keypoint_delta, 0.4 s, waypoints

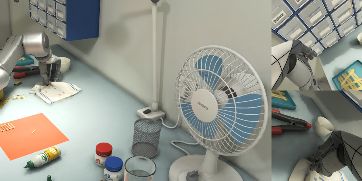R -304 599 1236, 0 100 2, 25 -2 97, 0, tips 16 38 135, 26 53 135, 9 55 136, -11 51 132. L -573 347 1517, 0 100 0, -79 0 -61, 104, tips 9 10 133, 25 -112 135, 7 -113 135, -11 -113 131. Camera 618, 4 44 90, 100 -9 0

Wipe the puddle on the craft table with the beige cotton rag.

R515501502500500500500500500t505540481i492478488m497486492r500500500 L500500500
